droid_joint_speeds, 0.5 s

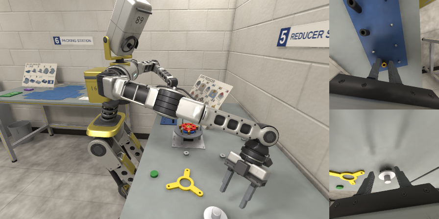R joints 88 40 -116 36 -87 95 -40, 485 -504 58, -38 -27 -88, 58 -82 0, 56. L joints 88 69 -109 127 -104 74 -65, 329 267 30, 0 0 -100, -82 57 0, 23. Torso joints 382. Base. Camera 275 -854 485, 0 93 -38, 100 0 1

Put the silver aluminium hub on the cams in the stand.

[0.00, 0.00, 0.00, 0.00, 0.00, 0.00, 0.00, 0.49, 0.05, 0.00, 0.04, 0.03, 0.06, 0.07, 0.03, 0.95, 0.000, 0.000, 0.000, 0.000]
